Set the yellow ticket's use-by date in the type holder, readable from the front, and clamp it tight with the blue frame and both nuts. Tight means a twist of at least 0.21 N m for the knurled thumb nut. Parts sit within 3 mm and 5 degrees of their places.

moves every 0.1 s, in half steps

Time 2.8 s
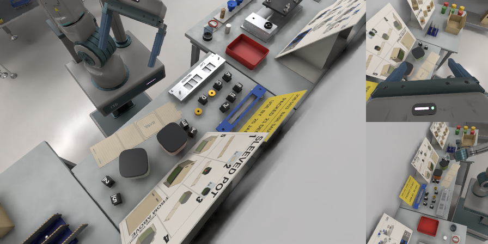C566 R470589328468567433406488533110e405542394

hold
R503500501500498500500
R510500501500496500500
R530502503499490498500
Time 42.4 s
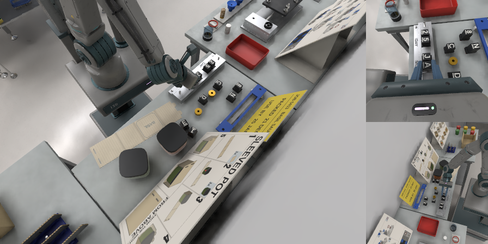C566 R515655365545576547572500431023e442543370

R500512500
R500512500
R500510500
R500508500
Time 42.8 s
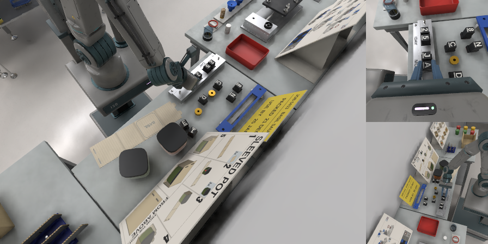C566 R514658365545576547572500431023e444543369

R500506500
hold
hold
R500500500500500500515
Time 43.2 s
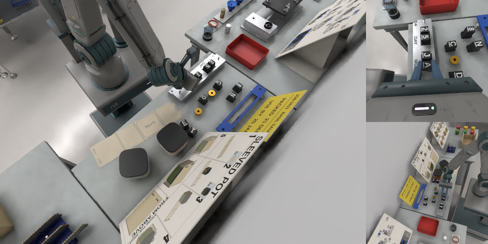C566 R514658365545576547572500431028e445543369

hold
hold
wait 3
R500494500
R500486500
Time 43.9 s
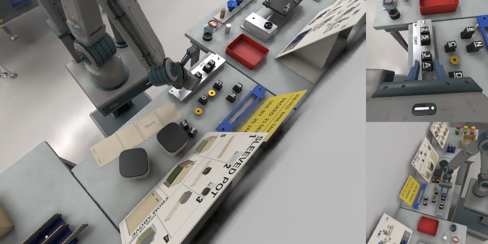C566 R515657365545576547572500431038e444543369

R503478498502500499500
R514472492503500498500
R538480482504500495500
R563490472508498493500
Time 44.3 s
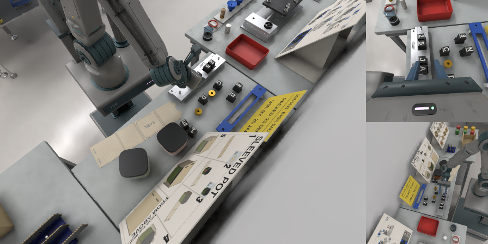C566 R520653363547573549573500431038e444543369

R586498460511496491500
R602500453513496487500
R607500453512496486500
R599500455513496487500
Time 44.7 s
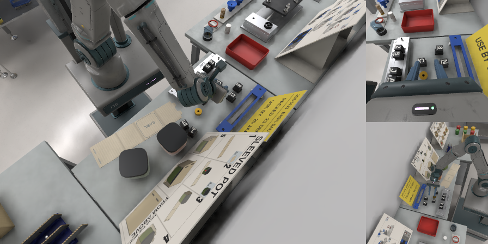C566 R541653353550565557575500434038e459551357

R577500466510498489500
R555500474507498491500
R530502487504500495500
R511508496
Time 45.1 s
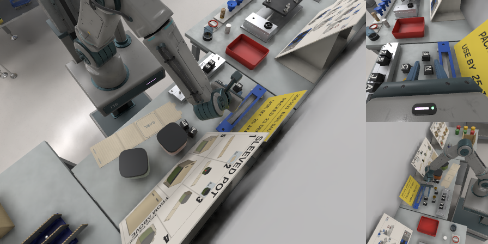C566 R551654348552560561576501435038e468558349

R502510499
R500506500
hold
hold
R501506502
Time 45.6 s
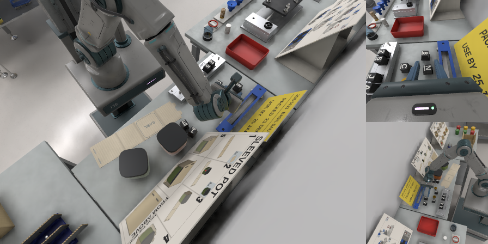C566 R551655348552560561576500435038e468559349

R502514503
R503522505
R504526507497500499500
R502524503
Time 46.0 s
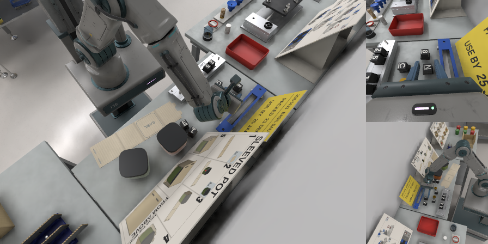C566 R552659349552560560576500435038e470560348

R501516502
R500508500
hold
hold
